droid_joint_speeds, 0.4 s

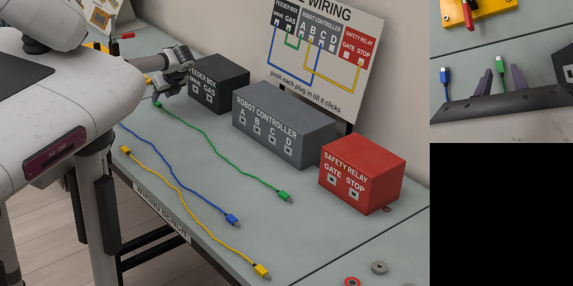R joints -48 93 100 68 119 83 -92, 903 277 46, 20 54 -82, 93 -37 -1, 40. Torso joints 598. Base. Camera -581 -849 1049, 72 44 -54, 53 -85 0

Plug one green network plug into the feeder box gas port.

[0.00, -0.08, 0.05, -0.09, 0.05, -0.10, 0.02, 0.64, 0.000, 0.000, 0.000, 0.000]
